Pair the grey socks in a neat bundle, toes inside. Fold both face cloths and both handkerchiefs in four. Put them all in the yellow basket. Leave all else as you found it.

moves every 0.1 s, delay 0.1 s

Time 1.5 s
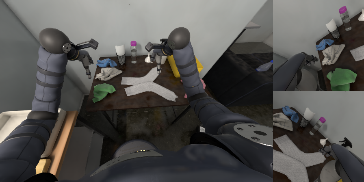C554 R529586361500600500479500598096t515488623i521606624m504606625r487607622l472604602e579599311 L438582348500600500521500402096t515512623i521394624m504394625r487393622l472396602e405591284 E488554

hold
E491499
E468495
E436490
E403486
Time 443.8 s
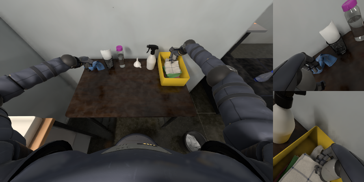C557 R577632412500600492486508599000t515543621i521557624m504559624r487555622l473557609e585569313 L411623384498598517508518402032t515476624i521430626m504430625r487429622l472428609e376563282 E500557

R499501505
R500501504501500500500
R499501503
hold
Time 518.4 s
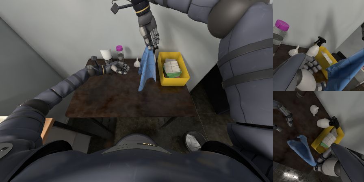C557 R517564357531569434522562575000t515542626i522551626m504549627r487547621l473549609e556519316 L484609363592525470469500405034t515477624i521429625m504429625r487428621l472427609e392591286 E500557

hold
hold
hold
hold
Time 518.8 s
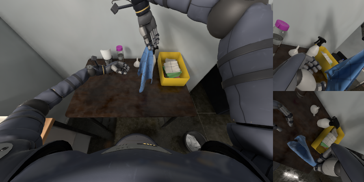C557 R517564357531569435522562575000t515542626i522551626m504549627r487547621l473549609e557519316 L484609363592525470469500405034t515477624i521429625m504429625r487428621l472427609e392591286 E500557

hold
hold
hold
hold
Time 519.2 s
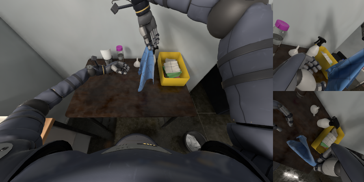C557 R517564357531569435522562575000t515542626i522551626m504549627r487547621l473549609e557519316 L484609363592525470469500405034t515477624i521429625m504429625r487428621l472427609e392591286 E500557

hold
hold
hold
hold
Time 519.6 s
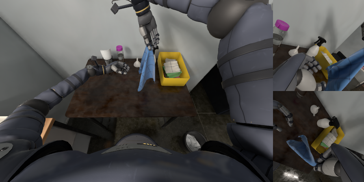C557 R517564357531569435522562575000t515542626i522551626m504549627r487547621l473549609e557519316 L484609363592525470469500405034t515477624i521429625m504429625r487428621l472427609e392591286 E500557

hold
hold
hold
hold
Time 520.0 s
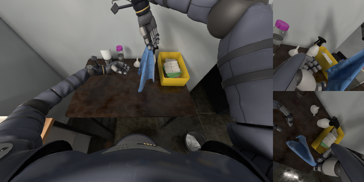C557 R517564357531569435522562575000t515542626i522551626m504549627r487547621l473549609e557519316 L484609363592525470469500405034t515477624i521429625m504429625r487428621l472427609e392591286 E500557

hold
hold
hold
hold
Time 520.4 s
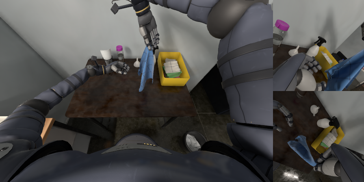C557 R517564357531569435522562575000t515542626i522551626m504549627r487547621l473549609e557519316 L484609363592525470469500405034t515477624i521429625m504429625r487428621l472427609e392591286 E500557

hold
hold
hold
hold
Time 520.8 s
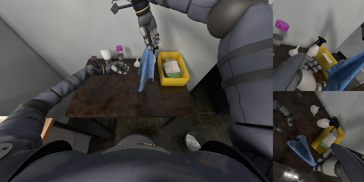C557 R517564357531569435522562575000t515542626i522551626m504549627r487547621l473549609e557519316 L484609363592525470469500405034t515477624i521429625m504429625r487428621l472427609e392591286 E500557

hold
hold
hold
hold
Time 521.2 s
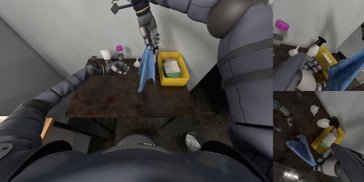C557 R517564357531569435522562575000t515542626i522551626m504549627r487547621l473549609e557519316 L484609363592525470469500405034t515477624i521429625m504429625r487428621l472427609e392591286 E500557

hold
hold
hold
hold
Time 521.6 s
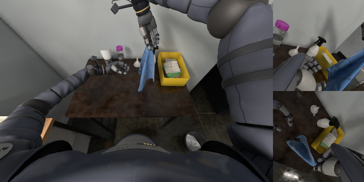C557 R517564357531569435522562575000t515542626i522551626m504549627r487547621l473549609e557519316 L484609363592525470469500405034t515477624i521429625m504429625r487428621l472427609e392591286 E500557

hold
hold
hold
hold
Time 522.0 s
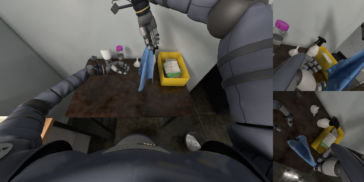C557 R517564357531569435522562575000t515542626i522551626m504549627r487547621l473549609e557519316 L484609363592525470469500405034t515477624i521429625m504429625r487428621l472427609e392591286 E500557

hold
hold
hold
hold
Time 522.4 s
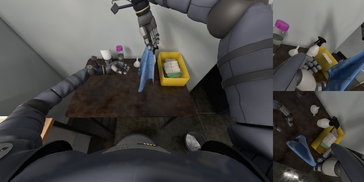C557 R517564357531569435522562575000t515542626i522551626m504549627r487547621l473549609e557519316 L484609363592525470469500405034t515477624i521429625m504429625r487428621l472427609e392591286 E500557

hold
hold
hold
hold
